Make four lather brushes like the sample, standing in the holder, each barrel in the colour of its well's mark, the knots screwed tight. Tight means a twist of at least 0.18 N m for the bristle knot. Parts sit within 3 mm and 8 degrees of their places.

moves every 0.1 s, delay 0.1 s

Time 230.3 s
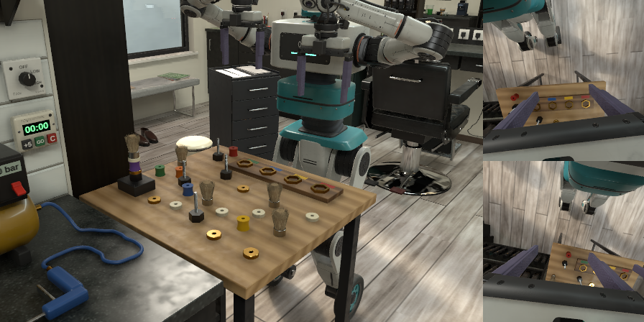C523 R501578627500600500579500439128e457531684 L559592571500600500580500439128e629550558

hold
B505500500
B518500500
B533500500
B542500500
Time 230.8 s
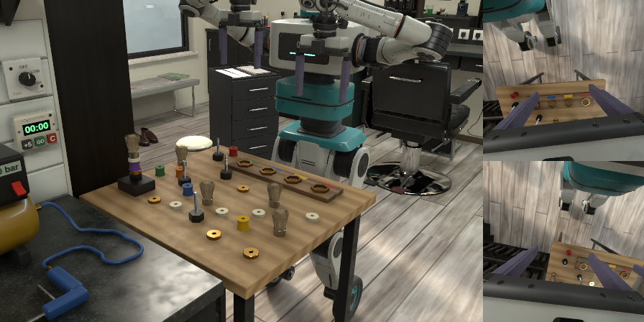C523 R498578624500600500579500439128e455531682 L557592567500600499579500439128e627550556

B541500500
B529500500
B512500500
B501500500
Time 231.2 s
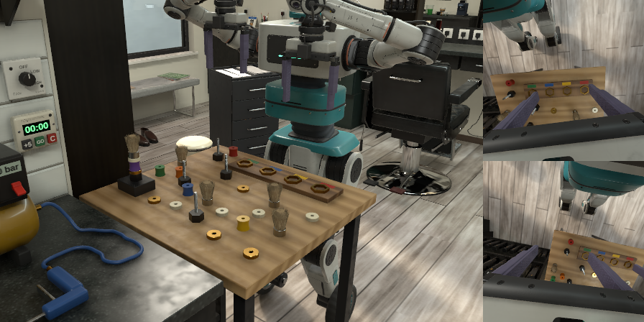C523 R488579610500600501579500439128e445531669 L547593554500600500580500439128e617550543

B499500500
B501500500
B503500500
B505500500
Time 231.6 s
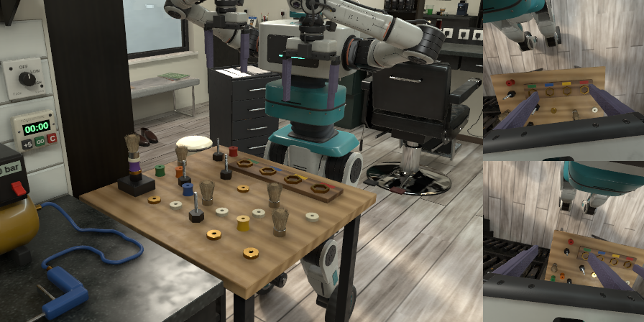C523 R488579611500600500579500439128e445531668 L547592554500600500580500439128e617550542

B505500500
B506500500
B507500500
B508500500
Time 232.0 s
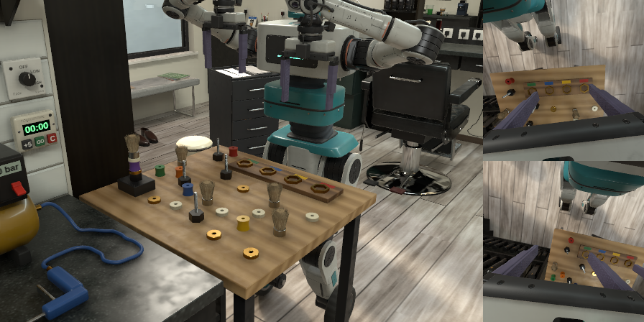C523 R487578609500600500579500439128e443531666 L546592552500600500580500439128e615550540

B508500500
B508500500
B509500500
B509500499
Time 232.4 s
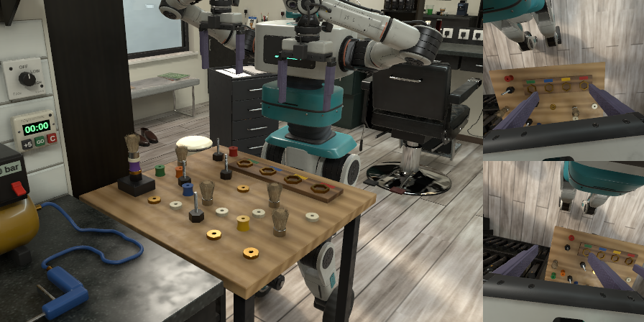C523 R485578606500600500579500439128e441531664 L543592550500600500580500439128e613550538

B510500499
B510500500
B510500501
B511500500
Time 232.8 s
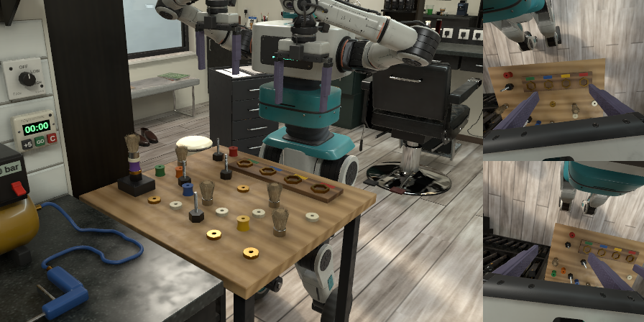C523 R482579602500600500579500439128e438531660 L541592546500600500579500439128e610550534

B511500500
B511500500
B510500500
B510500500
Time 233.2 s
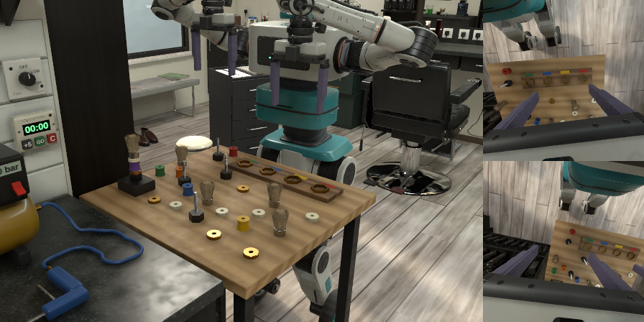C523 R479579599500600500579500439128e436531657 L538592542500600500579500439128e608550530

B510500500
B510500500
B509500500
B509500500
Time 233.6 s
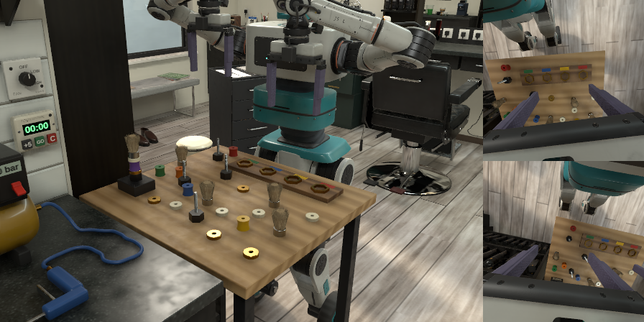C523 R476579595500600500579500439128e433531653 L535592539500600500579500439128e605550527

B508500500
B508500500
B507500500
B506500500
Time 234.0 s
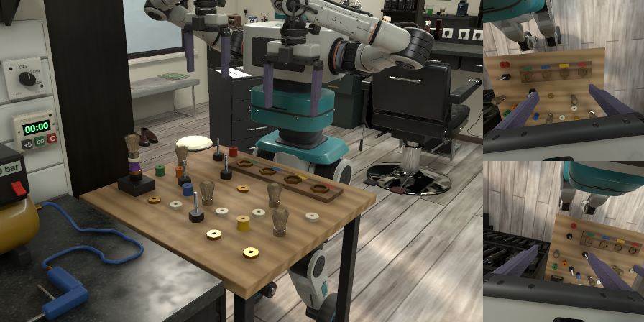C523 R474578592500600500579500439128e431531650 L533592536500600500579500439128e603550524

B505500500
B505500500
B504500500
B503500500
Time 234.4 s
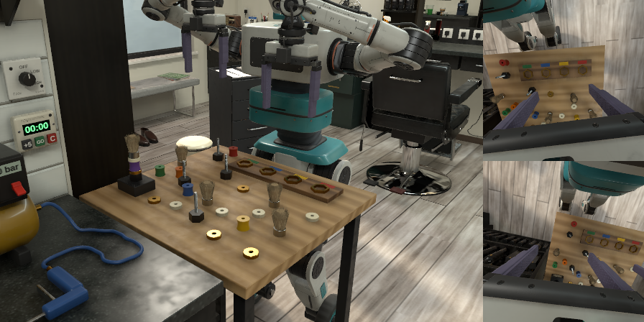C523 R473578590500600500579500439128e429531648 L531592534500600500579500439128e601550522

hold
B501500500
hold
hold
hold
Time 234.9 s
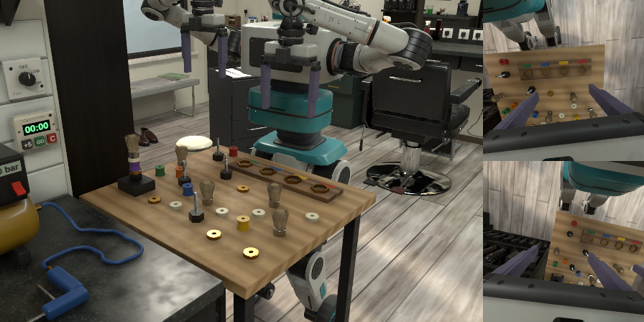C523 R472578590500600500579500439128e429531647 L531592534500600500579500439128e601550521

hold
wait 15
R498502504 L497502501500501500460
R494504509 L492503503500503500460e495495501
R489506516 L485506507500506500460e489491501
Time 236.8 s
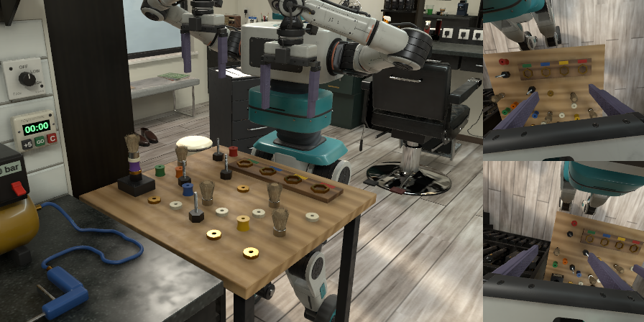C523 R472579590500600500579500439128e428532648 L531593534500600500579500439128e600550521

R484509523 L479508510500508500460e482494499
R480512529 L475511512500510500460e476498498
R478515533 L472514513500511500500
R478515534 L471515514500511500500
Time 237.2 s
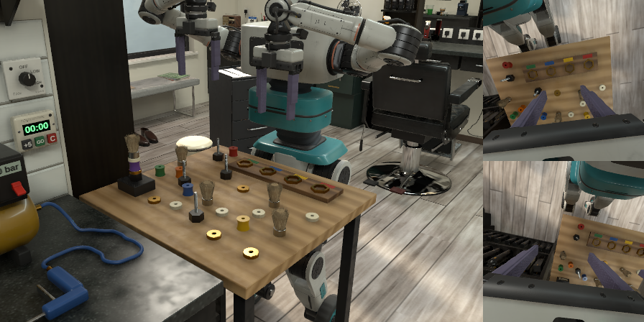C523 R465583600500600500579500439128e423536659 L522596538501600500571500430076e593547521

R477515534 L471516514500511501500
R477513533 L472516514500512501500
R478512533 L472515513500512501500
R478512534 L471514513500511500500
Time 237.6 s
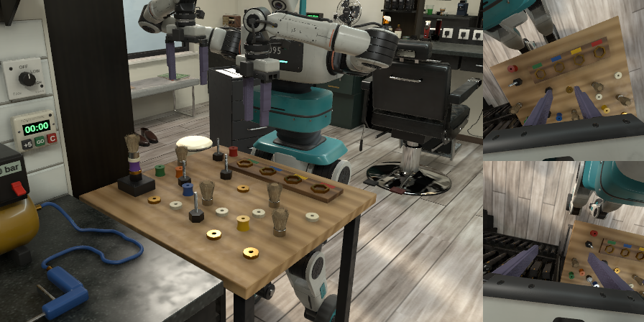C523 R455589615500600500579500439128e420546677 L509603544500600500558500418057e579549521

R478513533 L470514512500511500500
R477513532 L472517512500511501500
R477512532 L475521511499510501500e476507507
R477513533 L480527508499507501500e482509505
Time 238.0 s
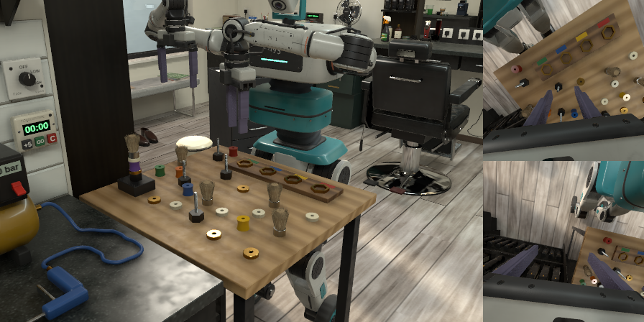C523 R447594628500600500579500439128e422556695 L498609549501600500545500411057e566553523

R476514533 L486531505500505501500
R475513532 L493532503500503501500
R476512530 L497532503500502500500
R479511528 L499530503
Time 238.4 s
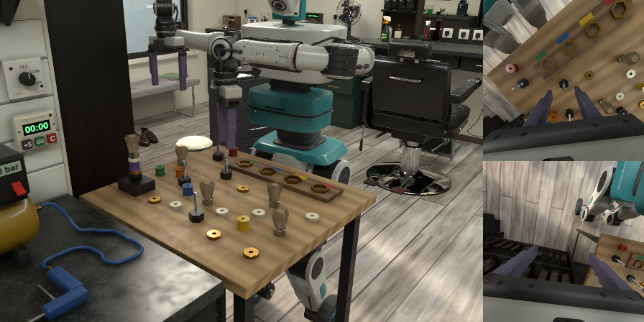C523 R435601644501600500579499439128e429565712 L490623552500600499535499406057e560558525

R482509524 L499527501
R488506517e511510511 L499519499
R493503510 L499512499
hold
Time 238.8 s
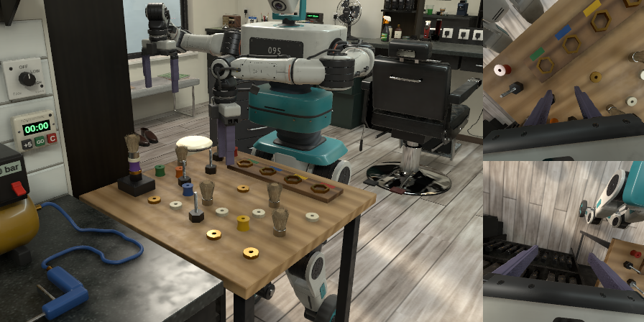C523 R427605655500600500579500439128e437570722 L489635553501600499534499406057e559564525

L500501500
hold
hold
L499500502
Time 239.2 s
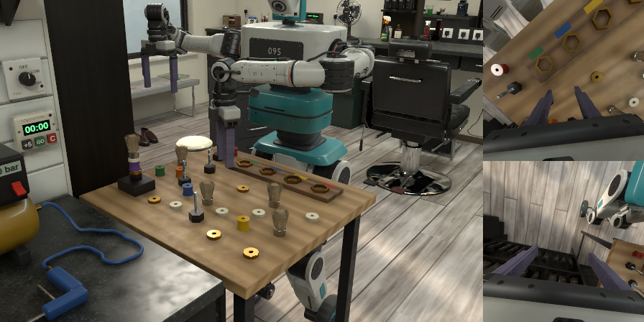C523 R427605656500600500579500439128e437571722 L489636552500600499534499406057e559565525

L498500505500499500500
L497500509500498500500
L496500514500498500500
L493500518500498500500
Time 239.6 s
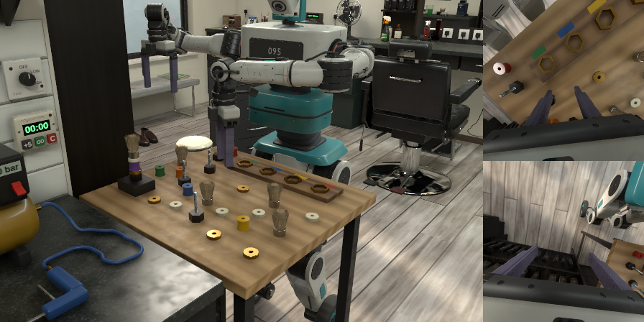C523 R427605655500600500579500439128e437571722 L488636554500600499536499407057e557565525

L491501519500498500500
L489501517500497500500
L487501514
L484501505500499501500
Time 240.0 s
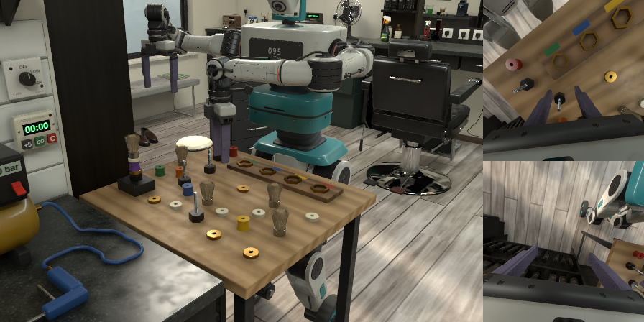C523 R427605656500600500579500439128e437571722 L485636561501600499538499408057e551566528

L483501496
L485506494
L490513496
L495516498500500500500
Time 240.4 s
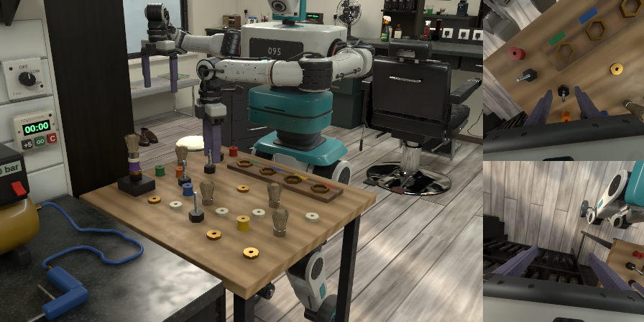C523 R427605655500600500579500439128e437571722 L478638562500600499540499408057e546567532

L499516498
L500512499
L500507500
hold
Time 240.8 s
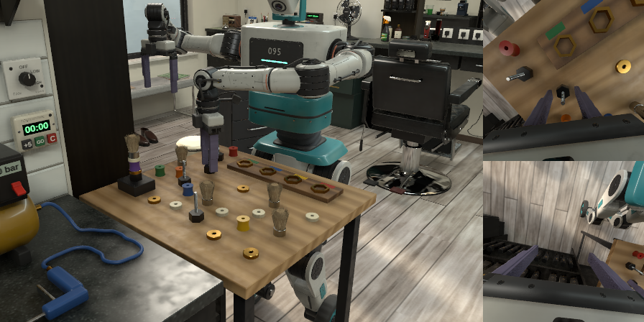C523 R427605655500600500579500439128e437571722 L477644562500600500540499408057e545570532

hold
hold
L500500500500500500460
L500500500500500500460
L500500500500500500460
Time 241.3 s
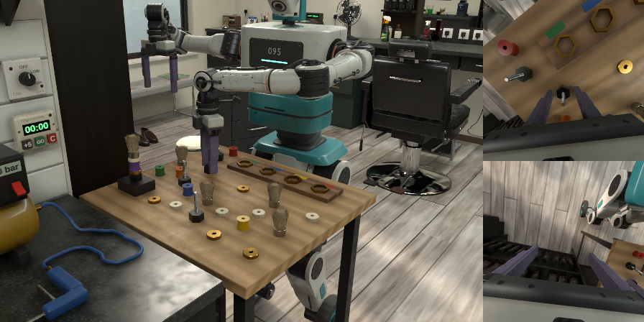C523 R427605655500600500579500439128e437571722 L477645562500600499540499408057e545571532

L500500500500500500460
L500500500500500500468
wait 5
L500496499
L500490499
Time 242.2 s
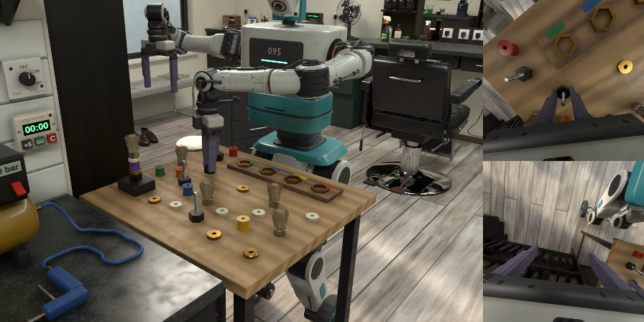C523 R427605655500600500579500439128e437571722 L477645562500600499540499408031e545571532

L500482500
L502476500500499500500
L511475498500496500500
L522479496500493500500
